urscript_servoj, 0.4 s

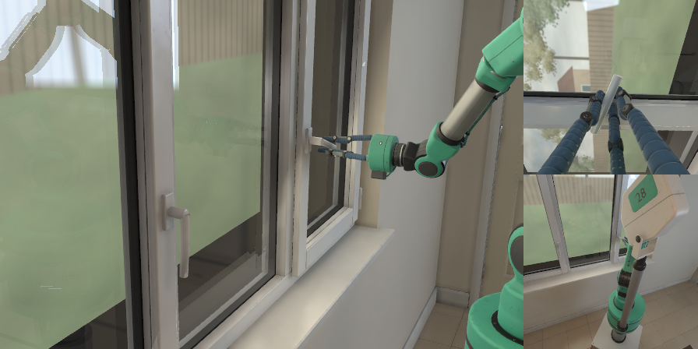R joints 86 -24 54 112 -49 -61 -107, 269 -623 1338, 71 -71 -2, -50 -49 -71, 27. Torso joints 197. Camera 1000 962 1752, -31 -91 -28, -95 32 2
servoj([1.5028, -0.4159, 0.9340, 1.9541, -0.8500, -1.0710, -1.8640])
rq_move(201)
set_torso([0.197])

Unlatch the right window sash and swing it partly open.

servoj([1.5129, -0.4396, 0.9418, 1.9355, -0.8593, -1.0705, -2.1019])
rq_move(255)
set_torso([0.202])
